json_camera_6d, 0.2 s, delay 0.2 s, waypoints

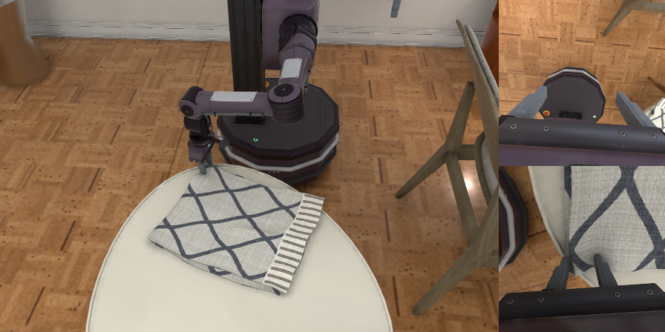R -147 1 1563, 6 67 74, -35 71 -61, 38. L 469 -530 1508, 3 70 72, -11 72 -69, 110. Camera 1489, -3 -70 -71
{"right": {"position": [-0.147, 0.001, 1.563], "rotation": [0.936, 0.223, -0.272, -0.347, 0.711, -0.611], "gripper": 0.038}, "left": {"position": [0.469, -0.530, 1.508], "rotation": [0.994, 0.055, -0.099, -0.108, 0.715, -0.691], "gripper": 0.110}}

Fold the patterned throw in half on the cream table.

{"right": {"position": [-0.145, -0.004, 1.567], "rotation": [0.939, 0.220, -0.263, -0.338, 0.719, -0.607], "gripper": 0.038}, "left": {"position": [0.469, -0.530, 1.508], "rotation": [0.994, 0.054, -0.099, -0.108, 0.714, -0.691], "gripper": 0.110}}
